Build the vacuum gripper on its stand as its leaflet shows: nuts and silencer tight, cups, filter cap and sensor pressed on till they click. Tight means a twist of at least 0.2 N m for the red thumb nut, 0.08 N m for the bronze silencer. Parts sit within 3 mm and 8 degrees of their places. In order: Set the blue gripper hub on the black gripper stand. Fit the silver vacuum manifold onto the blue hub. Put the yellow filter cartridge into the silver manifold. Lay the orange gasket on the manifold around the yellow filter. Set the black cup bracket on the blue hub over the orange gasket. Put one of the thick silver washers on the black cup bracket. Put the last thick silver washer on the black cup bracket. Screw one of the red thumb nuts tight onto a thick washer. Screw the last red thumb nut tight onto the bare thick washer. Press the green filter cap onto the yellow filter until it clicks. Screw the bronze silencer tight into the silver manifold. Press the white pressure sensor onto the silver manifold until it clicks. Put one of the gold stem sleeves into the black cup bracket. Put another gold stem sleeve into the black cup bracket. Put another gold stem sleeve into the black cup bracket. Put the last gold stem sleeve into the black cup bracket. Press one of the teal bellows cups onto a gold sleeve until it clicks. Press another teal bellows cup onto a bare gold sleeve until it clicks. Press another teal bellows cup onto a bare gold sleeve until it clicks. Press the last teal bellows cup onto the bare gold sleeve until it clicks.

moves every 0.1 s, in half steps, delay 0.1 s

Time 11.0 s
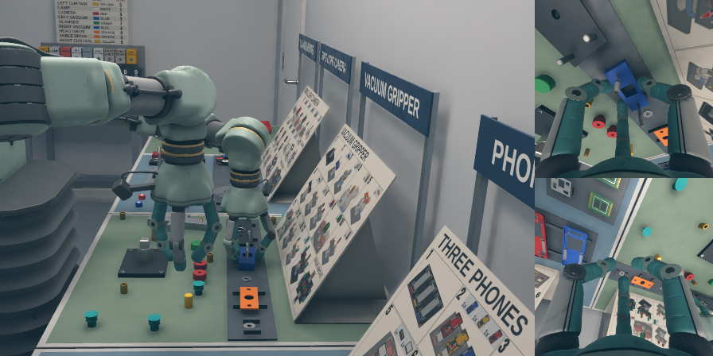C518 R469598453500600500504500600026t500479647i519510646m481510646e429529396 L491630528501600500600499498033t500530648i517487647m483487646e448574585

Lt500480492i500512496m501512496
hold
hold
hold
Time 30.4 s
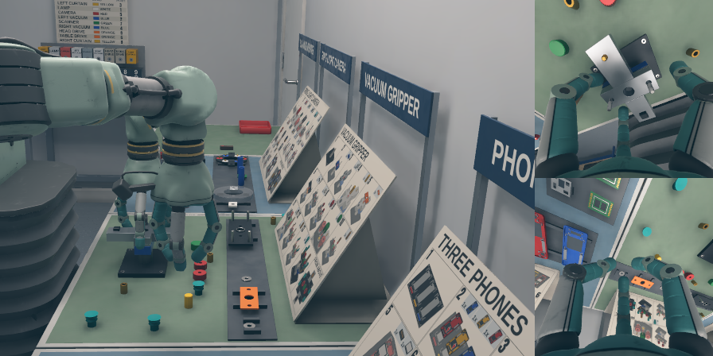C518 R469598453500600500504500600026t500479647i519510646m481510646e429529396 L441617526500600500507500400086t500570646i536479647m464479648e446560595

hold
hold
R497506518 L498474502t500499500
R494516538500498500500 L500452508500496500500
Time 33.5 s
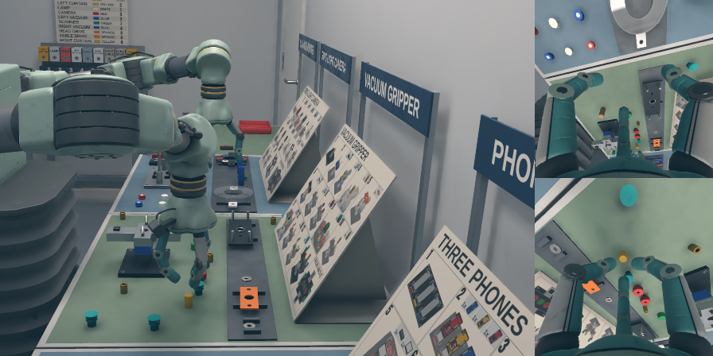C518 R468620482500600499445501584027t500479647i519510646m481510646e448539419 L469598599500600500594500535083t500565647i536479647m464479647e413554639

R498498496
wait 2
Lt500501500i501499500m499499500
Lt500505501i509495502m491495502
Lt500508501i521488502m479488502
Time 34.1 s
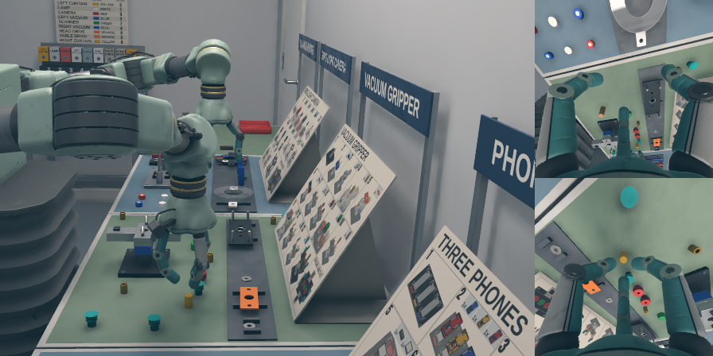C518 R468620482500600499445501583027t500479647i519510646m481510646e448539418 L469598598500600500594500535084t500566647i536479647m464479647e413554639

Lt500511500i528484500m470483500
Lt500509500i526485498m474485498
Lt500508499i516491497m484491497
Lt500506499
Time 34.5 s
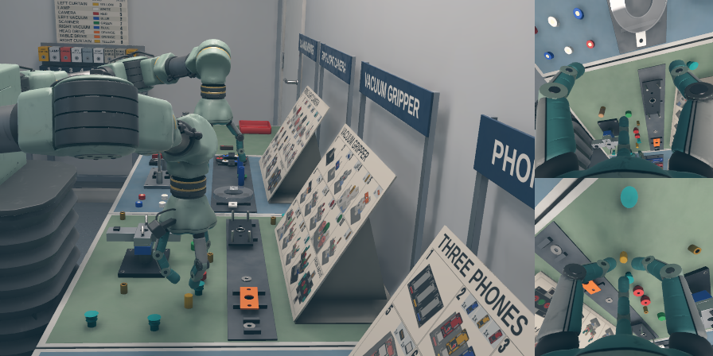C518 R468620482500600499445501584027t500479647i519510646m481510646e448539418 L469598598500600500594500535140t500579647i567461648m433461648e413554639

hold
Lt500501500
R498504498 Lt500488501i494503500m506503500
R498516500502498500500 Lt500486500i490506500m510506500
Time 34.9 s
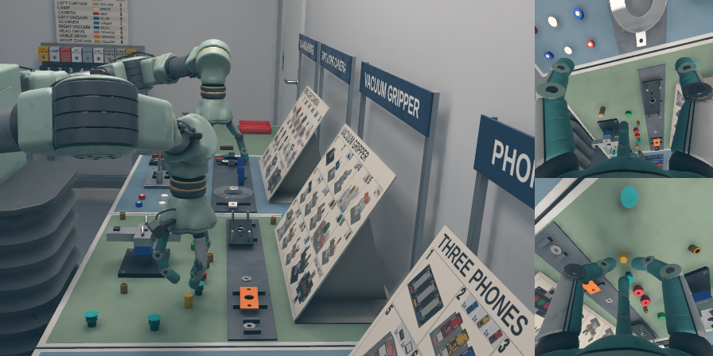C518 R468620482500600499445501584027t500479647i519510646m481510646e448539418 L469598598500600500594500535142t500583647i570459647m430459647e413554639

R500530500 Li491506499m509505499
R500540500 Lt500501500i498501501m502501501
R500540498 Lt500491502i486508503m514508503
R498534498 Lt500501500i498501500m502501500
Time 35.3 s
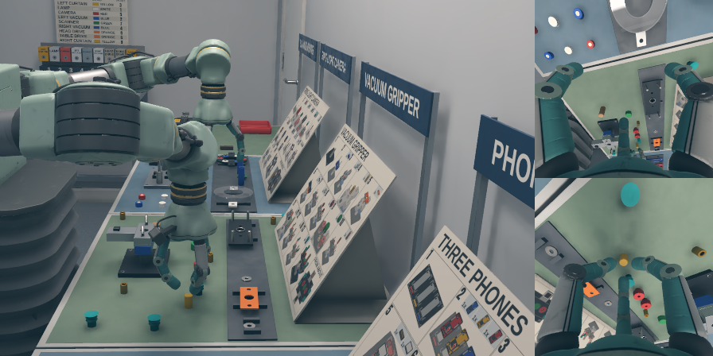C518 R468625482500600500444500583027t500479647i519510646m481510646e449543419 L469598598500600500594500535126t500571647i561465647m438464648e413554639

R498522498 Lt500499499m500500498
Lt500499499i499501499m501500499
R498504498 Lt500484500i482511500m518510500
Lt500500499i502499499m498499499
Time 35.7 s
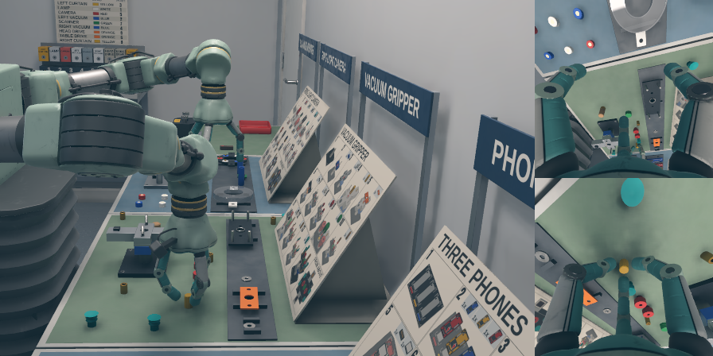C518 R468629482500600500444500583027t500479647i519510646m481510646e449545419 L469598598500600500594500535106t500563647i552470648m448470648e413554639

Lt500505499
hold
hold
Rt500504500i497499500m503499500
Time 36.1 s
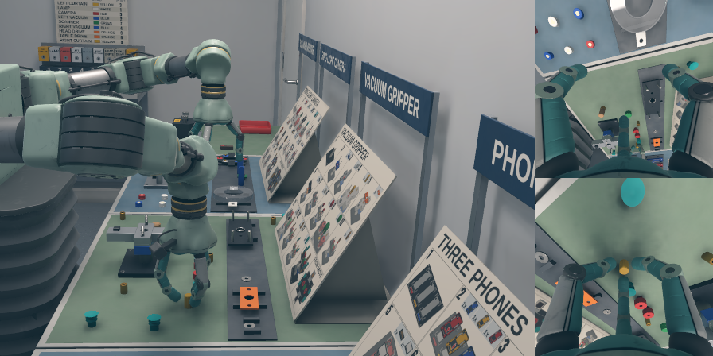C518 R468629482500600500444500583027t500479647i519510646m481510646e449545419 L469598598500600500594500535118t500568647i558467647m442467647e413554639

Rt500505500i496498500m504498500 Li501499500
Rt500505500
Rt500505500i496498500m504498500
Rt500505500i496498500m504498500
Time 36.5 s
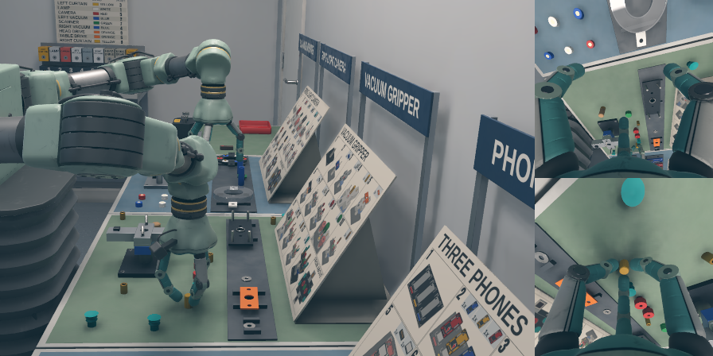C518 R468629482500600500444500583018t500484647i515509646m485509646e449545419 L469598598500600500594500535120t500568646i559466647m441466646e413554639

Rt500505500i496498500m504498500
Rt500505500i496498500m504498500
Rt500502499i497498499m503498499
Rt500506496i492495495m508495495
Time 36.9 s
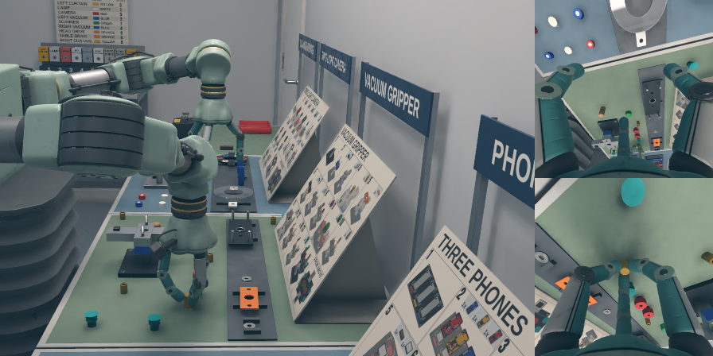C518 R468629482500600500444500583011t500488647i513508647m487508647e449545419 L469598598500600500594500535120t500568646i559466647m441466646e413554639

Rt500510494i487492492m513492492
R496496502i487492492m513493492
R487484517e505486518
R474466536500494500500
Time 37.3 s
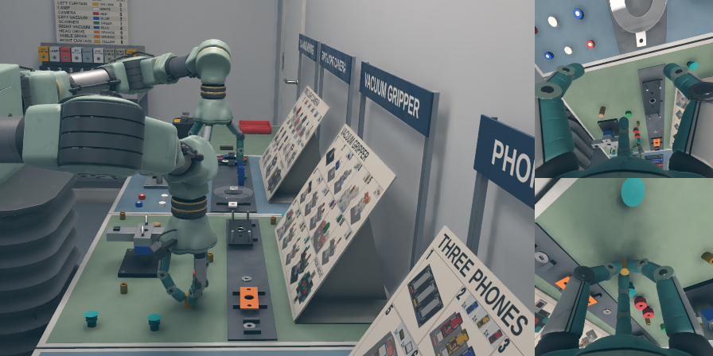C518 R468629482500600500444500583009t500489646i512507646m488507646e449545419 L469598598500600500594500535120t500568646i559466647m441466646e413554639

R458442561500480498500
R443424580500462500500
R435410594500444500500
R430406600500430500500
